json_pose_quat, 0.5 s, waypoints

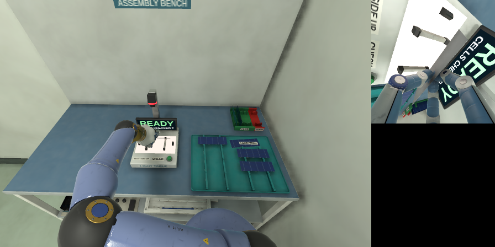R 539 305 110, 56 -19 -81, 82 -2 57, 0, tips 0 -9 146, 6 4 146, -6 4 146. Base. Head 0 46. Camera 21 151 737, 70 0 -72, 0 -100 0
{"arm": {"position": [0.539, 0.305, 0.110], "rotation": [0.272, 0.698, 0.645, 0.151], "gripper": 0.000, "thumb": [0.000, -0.009, 0.146], "index": [0.006, 0.004, 0.146], "middle": [-0.006, 0.004, 0.146]}, "base": [0.000, 0.000, 0.000], "head": [0.000, 0.798]}

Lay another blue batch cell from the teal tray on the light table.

{"arm": {"position": [0.553, 0.305, 0.090], "rotation": [0.269, 0.696, 0.649, 0.149], "thumb": [0.000, -0.005, 0.144], "index": [0.000, 0.000, 0.142], "middle": [0.000, 0.000, 0.143]}}
